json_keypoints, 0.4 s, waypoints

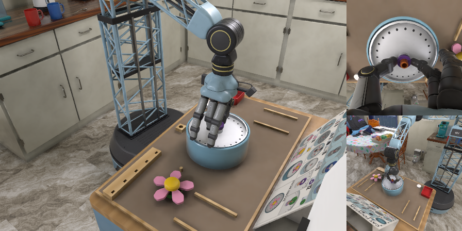R 757 -348 120, 1 -5 -100, 14 -99 5, 31, tips 0 -29 176, 30 95 176, 0 25 178, -30 95 176. Camera 1179 -950 666, -59 57 -58, 71 70 -4
{"arm": {"points": [756.7, -342.9, 239.9, 753.8, -323.2, 118.9, 760.9, -373.5, 121.2], "thumb": [0.0, -28.8, 175.7], "index": [30.3, 95.0, 176.4], "middle": [0.0, 25.4, 177.7], "ring": [-30.3, 95.2, 176.4]}}

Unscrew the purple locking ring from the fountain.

{"arm": {"points": [757.0, -343.3, 236.7, 755.1, -331.0, 116.0, 760.1, -366.4, 117.7], "thumb": [0.0, -11.9, 169.6], "index": [30.3, 94.9, 176.5], "middle": [0.0, -0.8, 167.9], "ring": [-30.3, 94.8, 176.6]}}
